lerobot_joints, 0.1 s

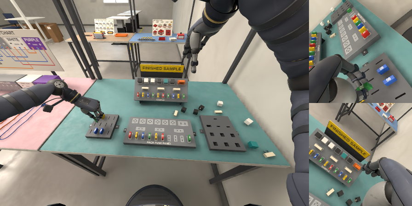R joints 104 33 -59 106 -104 112 -115, 494 -123 399, 0 0 -100, 100 0 0, 96, tips 15 -12 123, 21 106 124, 4 106 125, -13 107 122, -28 104 102. L joints 89 68 -99 90 127 -71 -81, 480 327 85, 0 0 -100, 6 100 0, 5, tips 15 -37 124, 24 -56 125, 6 -57 125, -10 -42 56, -22 -41 51. Torso joints 689. Base. Head 0 45. Camera 131 0 553, 71 0 -71, 0 -100 0
{"right_j1.pos": 104.4, "right_j2.pos": 33.3, "right_j3.pos": -58.9, "right_j4.pos": 106.0, "right_j5.pos": -104.2, "right_j6.pos": 111.9, "right_j7.pos": -115.3, "right_grip.pos": 100, "right_thumb_x.pos": 14.9, "right_thumb_y.pos": -12.0, "right_thumb_z.pos": 123.1, "right_index_x.pos": 21.1, "right_index_y.pos": 105.7, "right_index_z.pos": 124.2, "right_middle_x.pos": 3.9, "right_middle_y.pos": 106.2, "right_middle_z.pos": 125.3, "right_ring_x.pos": -12.5, "right_ring_y.pos": 106.7, "right_ring_z.pos": 121.6, "right_little_x.pos": -28.2, "right_little_y.pos": 104.4, "right_little_z.pos": 102.2, "left_j1.pos": 88.9, "left_j2.pos": 68.3, "left_j3.pos": -98.9, "left_j4.pos": 90.1, "left_j5.pos": 126.5, "left_j6.pos": -71.1, "left_j7.pos": -81.2, "left_grip.pos": 5, "left_thumb_x.pos": 14.9, "left_thumb_y.pos": -36.8, "left_thumb_z.pos": 124.1, "left_index_x.pos": 24.0, "left_index_y.pos": -56.4, "left_index_z.pos": 125.3, "left_middle_x.pos": 6.4, "left_middle_y.pos": -56.6, "left_middle_z.pos": 125.1, "left_ring_x.pos": -10.2, "left_ring_y.pos": -42.4, "left_ring_z.pos": 55.9, "left_little_x.pos": -21.7, "left_little_y.pos": -41.4, "left_little_z.pos": 50.8, "t1.pos": 689.4, "forward.pos": 0.0, "left.pos": 0.0, "turn_left.pos": 0.0, "pan.pos": 0.1, "tilt.pos": 45.0}

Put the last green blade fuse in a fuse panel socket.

{"right_j1.pos": 104.4, "right_j2.pos": 33.3, "right_j3.pos": -58.9, "right_j4.pos": 106.0, "right_j5.pos": -104.2, "right_j6.pos": 111.9, "right_j7.pos": -115.3, "right_grip.pos": 100, "right_thumb_x.pos": 14.9, "right_thumb_y.pos": -11.9, "right_thumb_z.pos": 123.1, "right_index_x.pos": 21.1, "right_index_y.pos": 105.6, "right_index_z.pos": 124.2, "right_middle_x.pos": 3.9, "right_middle_y.pos": 106.2, "right_middle_z.pos": 125.3, "right_ring_x.pos": -12.6, "right_ring_y.pos": 106.7, "right_ring_z.pos": 121.6, "right_little_x.pos": -28.2, "right_little_y.pos": 104.3, "right_little_z.pos": 102.2, "left_j1.pos": 88.9, "left_j2.pos": 68.2, "left_j3.pos": -98.8, "left_j4.pos": 90.8, "left_j5.pos": 126.3, "left_j6.pos": -70.7, "left_j7.pos": -80.5, "left_grip.pos": 0, "left_thumb_x.pos": 15.9, "left_thumb_y.pos": -47.9, "left_thumb_z.pos": 120.5, "left_index_x.pos": 22.9, "left_index_y.pos": -51.4, "left_index_z.pos": 123.6, "left_middle_x.pos": 5.7, "left_middle_y.pos": -51.2, "left_middle_z.pos": 122.7, "left_ring_x.pos": -10.4, "left_ring_y.pos": -42.7, "left_ring_z.pos": 55.9, "left_little_x.pos": -21.1, "left_little_y.pos": -41.0, "left_little_z.pos": 51.0, "t1.pos": 689.5, "forward.pos": 0.0, "left.pos": 0.0, "turn_left.pos": 0.0, "pan.pos": 0.1, "tilt.pos": 45.0}
